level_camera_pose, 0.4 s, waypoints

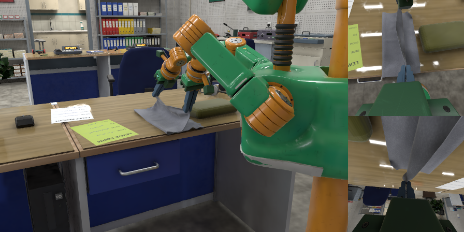R -74 270 1207, -39 70 60, -85 -1 -53, 2. L 43 268 977, -17 86 48, 89 -7 45, 2. Camera 476, 0 29 96, 100 1 0
R481568552461570560415499447002 L511567494483586548589493545002

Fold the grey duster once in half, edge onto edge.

R489578557463571560414499449000 L518578498487584553589486544000
